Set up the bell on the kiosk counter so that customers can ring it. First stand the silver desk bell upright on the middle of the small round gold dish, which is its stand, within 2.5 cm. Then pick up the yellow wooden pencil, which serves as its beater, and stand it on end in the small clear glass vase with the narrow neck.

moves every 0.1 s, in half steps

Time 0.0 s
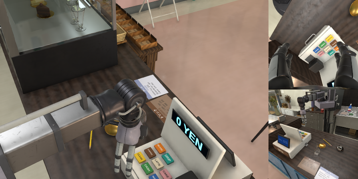C541 R497694390500600500528500596126t518426647i518574647m482574647r482426647e476632376

hold
R492500518500494500500t500506500i500494500m500494500r500506500
R476500547500484500500t500512500i500489500m500489500r500511500
R461500578500476500500t500511500i500489500m500489500r500511500
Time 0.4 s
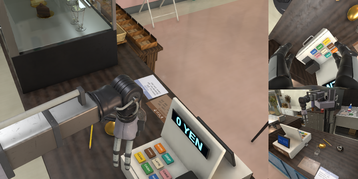C541 R493694397500600500520500598114t518435647i518565647m482565647r482435647e474632380

R452500600500470500500t500502501i500496501m500496501r500504501
R447500607500468500500t500511502i500481503m500481503r500519503
R447500609500466500500t500499499i500498499m500498499r500502499
R447500609502466501500t500500498i500501498m500501498r500499498
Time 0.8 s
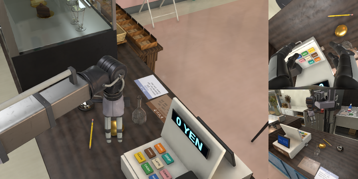C541 R482694420500600499496501600098t518440648i518555648m482555648r482445648e465632400

R447500607502468501500t500500499i500500499m500500499r500500499
R446500611502468501500t500501500i500504499m500504499r500496499
R446500611500468500500
R447500609500468500500
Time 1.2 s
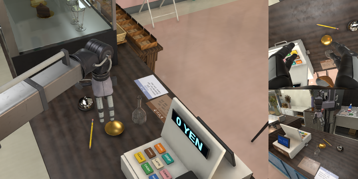C541 R470694443501600499472501596103t518440647i518560647m482560647r482440647e456632421

R445500608501470503500
R444500610501470503500
R446500611500470500500
R447500607500472500500
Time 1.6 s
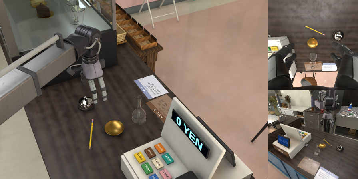C541 R458694467500600499451501587104t518440647i518560647m482560647r482440647e447632443

R446500611502472501500
R447500607502472501500
R447500607502472501500
R447500609500474500500
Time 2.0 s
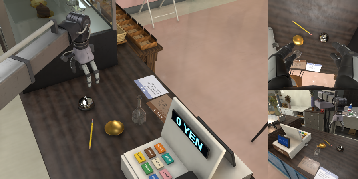C541 R446694490500600500434500575104t518440647i518560647m482560647r482439647e437632465

R446500611500474500500
R453500596502478501500
R467500567502484501500
R482500536500490500500
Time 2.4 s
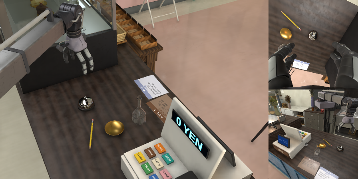C541 R438694508500600500424500565104t518440647i518560647m482560647r482439647e429632484

R493500515
R497500503
hold
hold
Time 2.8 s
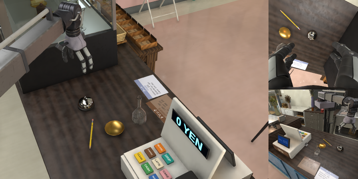C541 R437694509500600500423501564104t518440647i518560647m482560647r482439647e428632486

R500504500
R502512501e503512499
R500524500e503524499
R500536500e503536499
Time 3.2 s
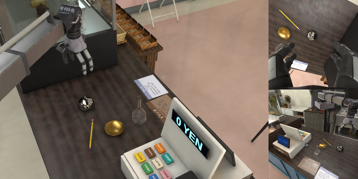C541 R437697509500600500423500564104t518440647i518560647m482560647r482439647e428635486

R500548500e501542498
R500556500e503544499
R500556500e501544498
R500556500e501544498
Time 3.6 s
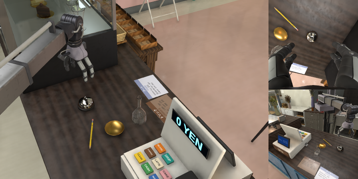C541 R437706509500600500423500564104t518440647i518560647m482560647r482439647e428645486

R500558500e501544498
R500556500e501544498
R500558500e501544498
R500558500e501544498
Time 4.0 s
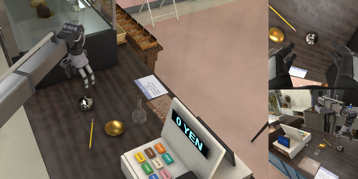C541 R437717509500600500423500564104t518440647i518560647m482560647r482439647e428655486

R500558500e501544498
R500558500e501544498
R500558500e501544498
R500556500e501544498
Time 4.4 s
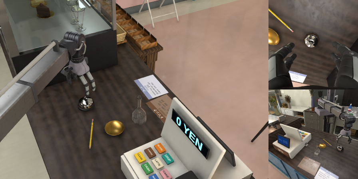C541 R437727509500600500423500564104t518440647i518560647m482560647r482439647e428665486

R500554500e501544498
R500550500e501544498
R500540500e501538498
R500524500e501524498
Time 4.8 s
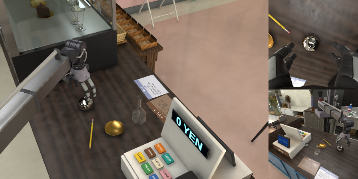C541 R437736509500600500423500564104t518440647i518560647m482560647r482439647e428674486

hold
hold
hold
hold
R509500499
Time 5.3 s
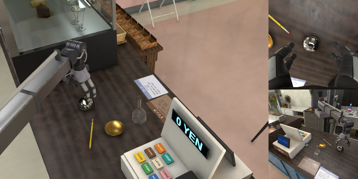C541 R437736509500600500423500564104t518440647i518560647m482560647r482439647e428675486

R518500498
R514500496
hold
hold
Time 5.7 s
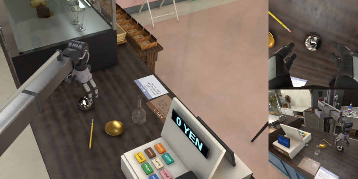C541 R439736509500600500423500564104t518440647i518560647m482560647r482439647e431675485

hold
R500502500
R500510500e503510499
R500526500e503526499
R500542500e503538499
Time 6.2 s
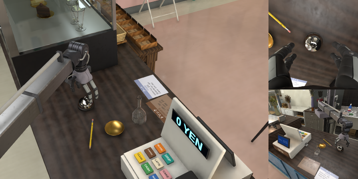C541 R440738509500600500423500564104t518440647i518560647m482560647r482439647e431678485

R500552500e502544501
R500556500e502544501
R500558500e502544501
R499552502e502544501
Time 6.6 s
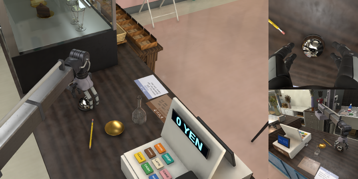C541 R440749509500600500423500564104t518440647i518560647m482560647r482439647e431688485

R500538500e502538501
R500518500
hold
hold
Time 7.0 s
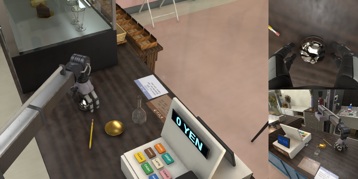C541 R440754509500600500423501564104t518440647i518560647m482560647r482439647e431692485

hold
Rt500502500i500499500m500499500r500501500
Rt500508500i500493500m500493500r500507500
Rt500512500i500488500m500488500r500512500
Ri500488500m500488500r500512500
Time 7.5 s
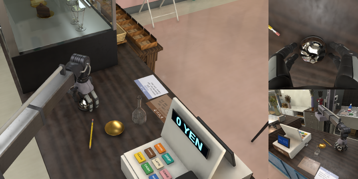C541 R440754509500600500423501564086t518450647i518552647m482552647r482448647e431692485

Ri500488500m500488500r500512500
Rt500503500i500488500m500488500r500512500
Rt500504500i500488500m500488500r500512500
Rt500506500i500489500m500490500r500501500
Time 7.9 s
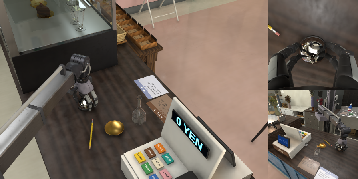C541 R439754509500600500423500564071t518455647i518541647m482541647r482457647e431692485

Rt500508500i500501500m500501500r500499500
Rt500499500i500497500m500497500r500504500
Rt500506499i500487498m500487498r500517498
Rt500512498i500475495m500475495r500526496
Rt500516498i500472494m500472494r500529495
Rm500474494
Ri500474495
hold
Ri500475495m500475495
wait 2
R500498500
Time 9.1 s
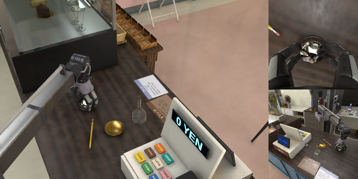C541 R440754509500600500423500564066t519457647i518539646m482538646r482457646e431692485

R500488500e503488499
R500474500e503474499
R500466500e503466499
R500470500e503470499
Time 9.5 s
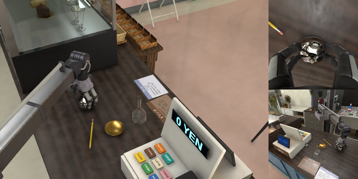C541 R440749509500600500423500564066t519457647i518539646m482538646r482457646e431688485

R500484500e501484498
hold
hold
hold
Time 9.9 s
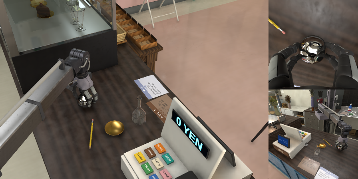C541 R440747509500600500423500564066t519457647i518539646m482538646r482457646e431686485

hold
R522500478
R548500453
R568498430502498501500
R575500422
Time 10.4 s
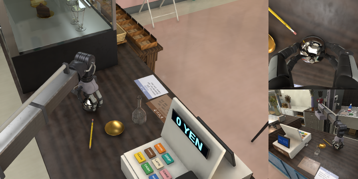C541 R448747500500600500423500564066t519457647i518539646m482538646r482457646e438686477

R582500414500498500500
R584500412
R581498415498498499500
R580498419
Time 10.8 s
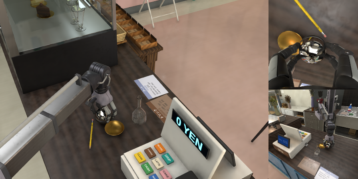C541 R466747482500600500422500563066t519457647i518539646m482538646r482457646e454686460

R564500435
R542500457
R522500478
hold
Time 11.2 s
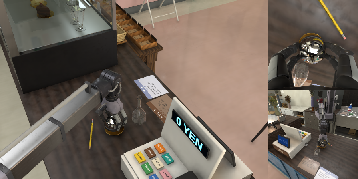C541 R476747471500600500422500562066t519457647i518539646m482538646r482457646e462686450

hold
hold
hold
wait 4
R500502500
